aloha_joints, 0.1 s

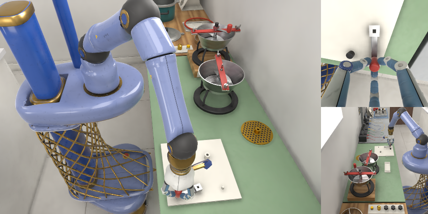R joints 49 49 -14 94 17 38 34, 317 -435 46, 0 -2 -100, -27 -96 1, 18, tips 0 -17 146, 15 8 146, -15 8 146. Torso joints 594. Base. Camera 234 -757 755, 6 71 -70, 100 -9 -1
[0.857, 0.857, -0.246, 1.648, 0.298, 0.656, 0.592, 0.13, 0.000, -0.017, 0.146, 0.015, 0.008, 0.146, -0.015, 0.008, 0.146, 0.594, 0.000, 0.000, 0.000]

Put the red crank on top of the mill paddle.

[0.836, 0.802, -0.263, 1.667, 0.290, 0.694, 0.613, 0.02, 0.000, -0.005, 0.139, -0.002, 0.000, 0.137, 0.003, -0.002, 0.137, 0.595, 0.000, 0.000, 0.000]
